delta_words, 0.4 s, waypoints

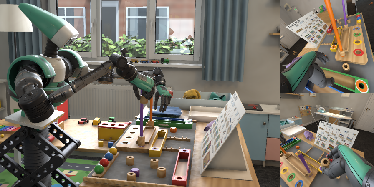R 21 273 1353, -1 85 52, 100 0 2, 14, tips 16 26 124, 15 65 125, 7 45 63, -10 43 56, -22 42 51. L 111 438 1850, -19 97 -12, -46 2 89, 55, tips 15 -12 124, 24 -82 125, 7 -82 125, -10 -40 66, -21 -39 59. Base. Camera 549, 0 19 98, 100 -1 0

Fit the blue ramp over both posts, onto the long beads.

R right 0 close 14t501511498i501490497m500500500r500499500l500500500 L right 12 down 1 away 25 tipaway 3 cw 14 tipright 6 close 1t500500500i500501500m500500499r500500500l500500500 B500500500
